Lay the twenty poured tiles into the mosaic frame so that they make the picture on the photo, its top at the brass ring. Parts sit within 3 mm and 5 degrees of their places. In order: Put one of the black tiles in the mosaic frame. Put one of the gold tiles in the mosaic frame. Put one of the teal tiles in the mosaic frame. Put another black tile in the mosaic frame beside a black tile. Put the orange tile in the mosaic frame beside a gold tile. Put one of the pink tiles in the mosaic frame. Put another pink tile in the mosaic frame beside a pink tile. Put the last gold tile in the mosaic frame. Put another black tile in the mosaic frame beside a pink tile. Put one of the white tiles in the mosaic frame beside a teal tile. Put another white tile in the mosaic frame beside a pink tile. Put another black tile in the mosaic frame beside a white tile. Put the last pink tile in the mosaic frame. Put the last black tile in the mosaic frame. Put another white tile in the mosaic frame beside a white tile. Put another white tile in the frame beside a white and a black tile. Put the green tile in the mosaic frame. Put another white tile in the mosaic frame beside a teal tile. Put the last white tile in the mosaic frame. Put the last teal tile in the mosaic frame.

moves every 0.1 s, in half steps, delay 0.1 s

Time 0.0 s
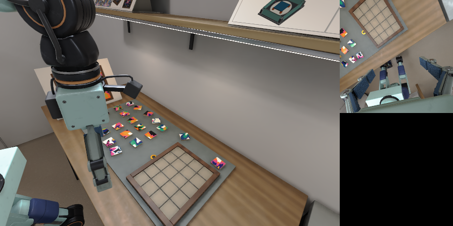C534 R468570311500600499542499409138e382482309

hold
B503499505
B512496519
B524493536
B535490551
B541489560
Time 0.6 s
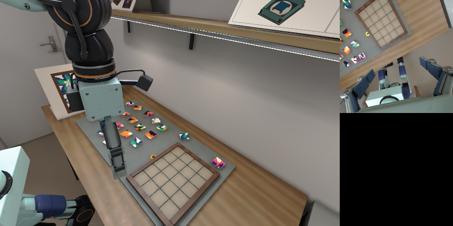C534 R474570319500600499548499412138e386482310

B543489564
B542489563
B536490554
B528492541
B516496524
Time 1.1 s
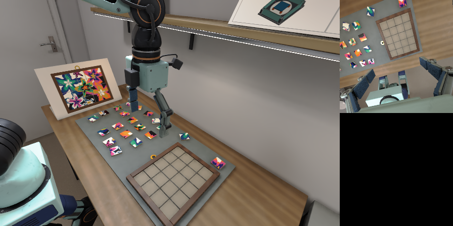C534 R490570346500600499565499424138e408482320

hold
hold
hold
hold
hold
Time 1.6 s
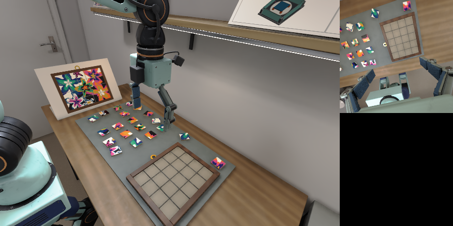C534 R492570351500600499569499427138e411482322

hold
R496502507500500500460
R489508521500500500460
R474520550500500500460
R459532574500500500460
R450542593500500500460
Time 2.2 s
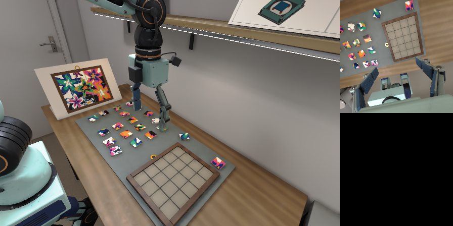C534 R490572355500600499568499427121e411482322

R446550603500502500460
R444554605500502500473
R442554606
R442554606502500501500
R443554608
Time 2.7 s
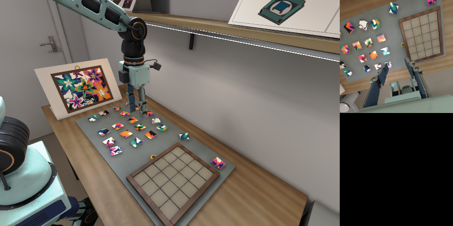C534 R474586384501600498568498426058e416482328

R443554608
R443554608502502500500
R445554607
R445556607
R445556607
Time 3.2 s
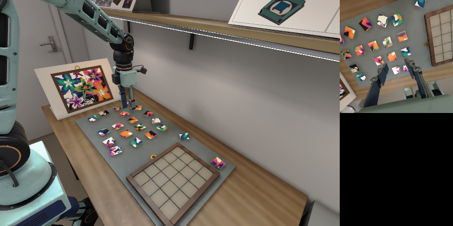C534 R459601414500600498567499426058e427488345

R443556608
R445554607
R445554607502502501500
R447554607
R447554609
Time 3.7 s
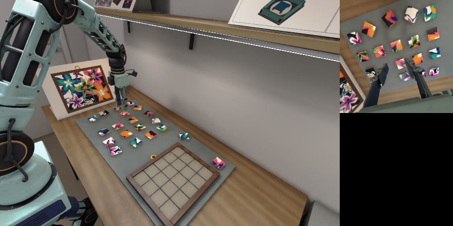C534 R443616443500600498566499425058e432501369

R447550607504500499500
R446546605
R455534590
R465522573
R481512546
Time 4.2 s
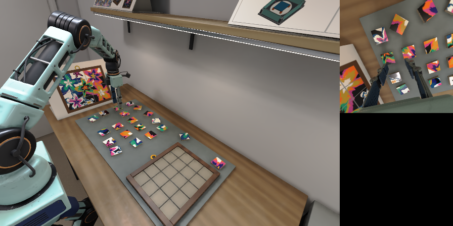C534 R429628468500600499566499425058e426521392

R492508525
R499506511
R500506502
hold
hold
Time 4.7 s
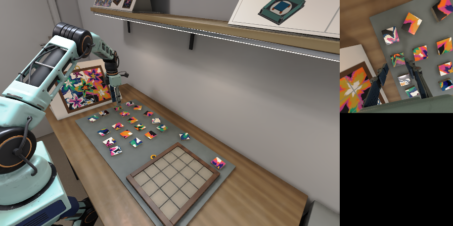C534 R425631477500600500566500425058e424527396

hold
hold
hold
R502506500500502500500
R505514497
R507520494
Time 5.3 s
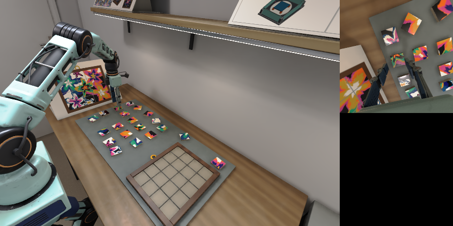C534 R426632477500600500565500424058e424527396

R507522494
R504522499
R502520500
R500514500
R500510500e507508502
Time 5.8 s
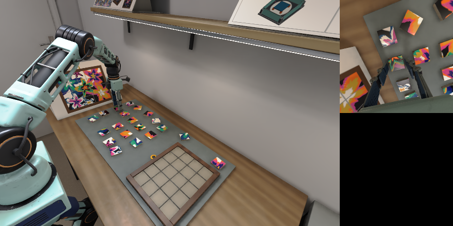C534 R427638476500600500565500424058e425529397

R500506500
hold
hold
R500500500500500500482
hold
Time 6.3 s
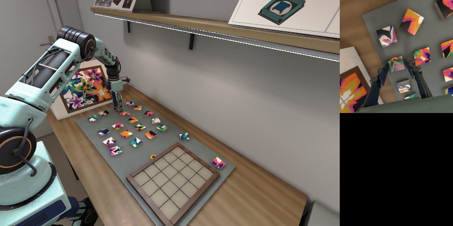C534 R427639476500600500565500424058e426530397

hold
hold
hold
hold
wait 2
R500486500
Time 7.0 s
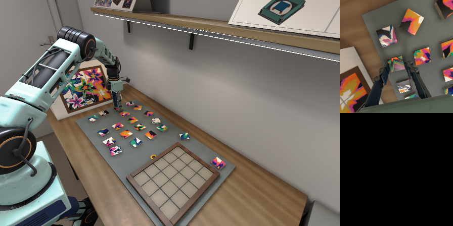C534 R427639476500600500565500424048e426530397

R500472500
R504464493500498500500
R513464480500494500500
R534466456500484500500
R554474430498474500500
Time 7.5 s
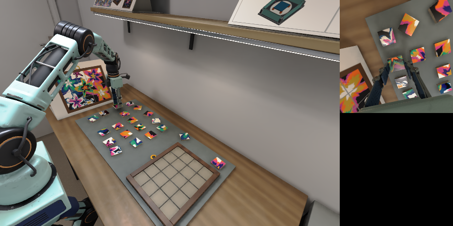C534 R428632474500600500567500426048e427525394

R566484411498468500500
R570494403498466500500
R572498403498464500500
R574500403498464500500
R574500403498464500500e545466433
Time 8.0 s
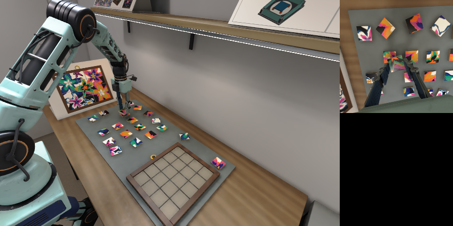C534 R443628453500600500584500446048e437510377

R572500401498464500500e542470431
R574500401498464500500
R574500403500464500500
R572498403500464500500
R572498403498464500500
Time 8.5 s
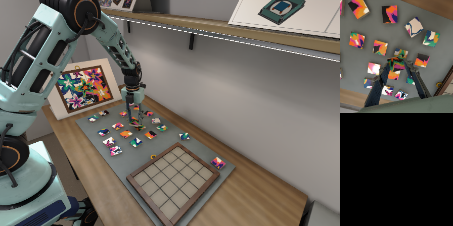C534 R466628424500600501598500481048e448502358

R574500403498464499500
R574502403498464500500
R574500401500464500500
R572500403500464500500
R572500403500464498500
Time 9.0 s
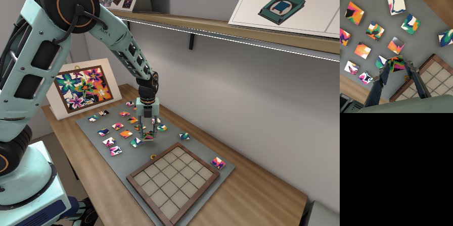C534 R486628397500600501599500516048e454499340

R572500403498464499500e522506434
R572500403498464499500
R574502403500464500500
R572504403500464500500
R571506407500466500500
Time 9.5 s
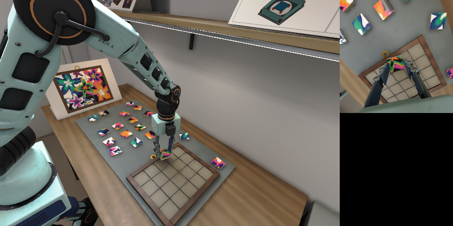C534 R506628370500600500588500548048e461500322

R562508418500470498500
R549510434500476498500
R531508459500484498500
R516508481498492499500
R505506495
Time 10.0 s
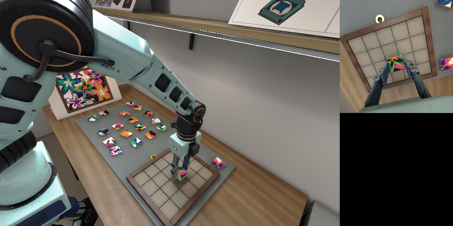C534 R521631350500600501573500568048e466505309

R500506500
hold
hold
hold
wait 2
R494504491
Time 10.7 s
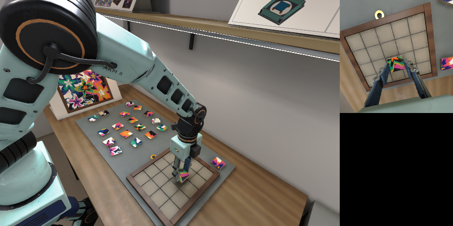C534 R521632349500600500572500569048e466506310

R490508484
R493510487502500500500
R499512496
R500514500
R500512500
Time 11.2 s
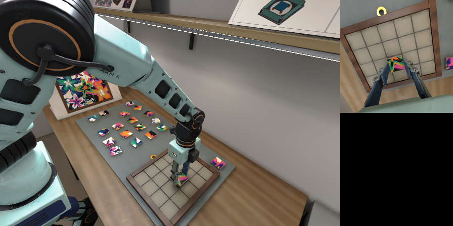C534 R520634347500600500572500569048e466506308

R500508500
R500506500
R500504500
hold
hold
R500502500500500500515
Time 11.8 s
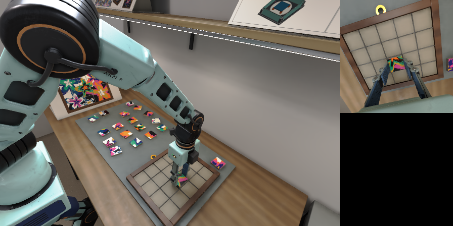C534 R520636347500600500572500569048e467507309

R500502500500500500510
hold
hold
hold
hold
R500490500
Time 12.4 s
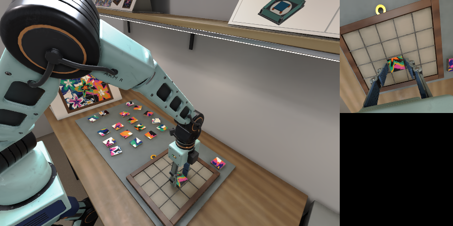C534 R520636347500600500572500569058e467507309

R500482502
R496474509
R489472521500502500500
R476474552500508500500
R463480580500514500500
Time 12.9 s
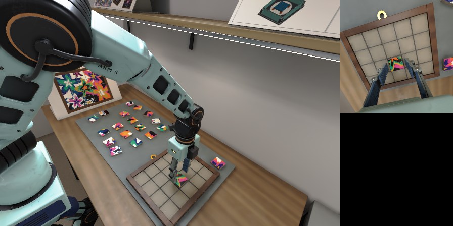C534 R519631349501600500573499569058e465504310

R455490598500518500500
R449496608500518502500
R448500612500518502500e503504561
R448500612500518500500e501506562
R448500610500518500500
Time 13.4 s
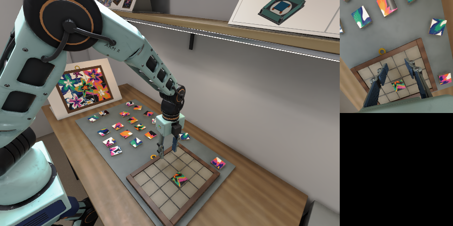C534 R507628376500600500582500557058e462502325

R448500610500520500500
R448500612500520502500
R448500612502518501500
R450500610502518500500
R448500612502518500500
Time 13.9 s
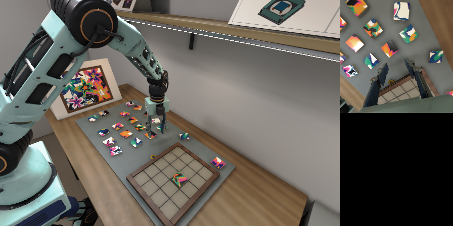C534 R494628404500600499591500542058e461505344

R448500612500518500500
R448500612500518500500
R447500615502518500500
R448500612502518500500
R447500615502518500500
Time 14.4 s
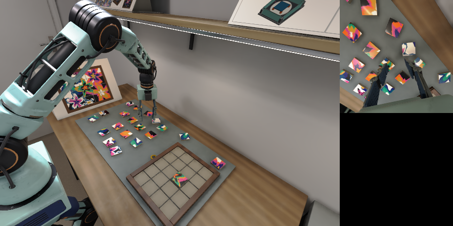C534 R478628437500600499597500524058e457514366

R448502612502518500500e474554575
R448506612502518500500e470564576
R451512608502518500500e464570577
R456516594502516500500e462570570
R466518575501512498500e464566555
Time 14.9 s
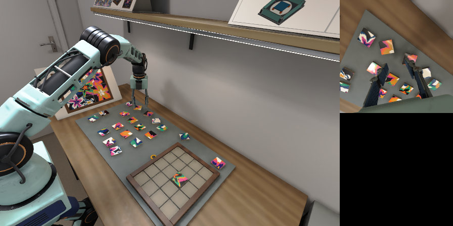C534 R464630468499600499600501506058e448531388

R479518549501508498500
R490516525502504500500
R498510509
R500506502
R500504500
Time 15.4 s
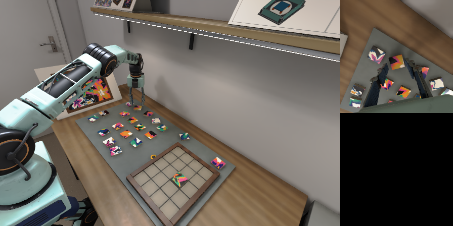C534 R458634480500600499600500499058e442543397

hold
hold
hold
hold
R501512498
R503524497
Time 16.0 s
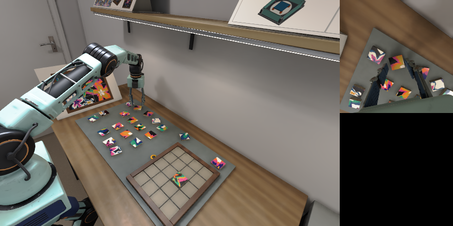C534 R458634480500600500600500499058e442543397

R503524497500502498500
R500514498
R498506500
hold
hold
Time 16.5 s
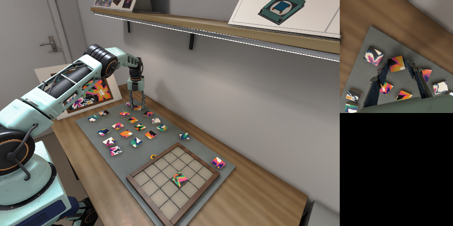C534 R459639479501600500600499499058e443544397

R500500498
R500500498500500500482
hold
hold
hold
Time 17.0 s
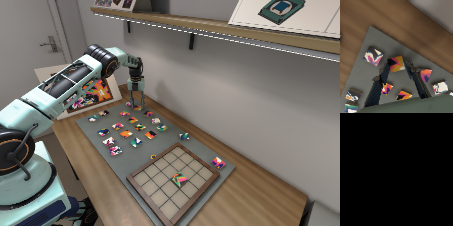C534 R459639479501600500600499499049e443544397

hold
hold
hold
hold
R500486500
R502472500
